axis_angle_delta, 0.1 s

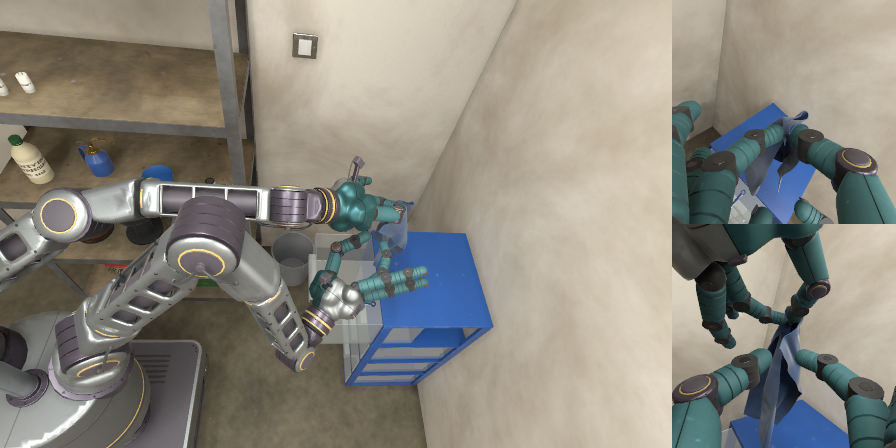R 277 -866 1198, 76 -59 26, -65 -72 25, 32, tips 0 -32 232, 37 165 206, 0 28 234, -37 164 207. L 357 -916 1268, 37 -82 -43, -72 -55 42, 0, tips 0 17 234, 37 -124 232, 0 -11 236, -37 -124 233. Camera -264 -627 2049, 57 -13 -81, -5 -99 13

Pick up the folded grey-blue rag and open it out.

right position: 0.5 -0.4 0.2; gripper: 3.0; thumb: 0.0 0.1 0.0; index: 0.0 -0.1 0.0; middle: 0.0 -0.1 0.0; ring: 0.0 0.0 0.0
left position: 0.0 0.0 0.0; thumb: 0.0 -1.3 -0.5; index: 0.0 0.0 0.0; middle: 0.0 1.5 -0.6; ring: 0.0 0.0 0.0
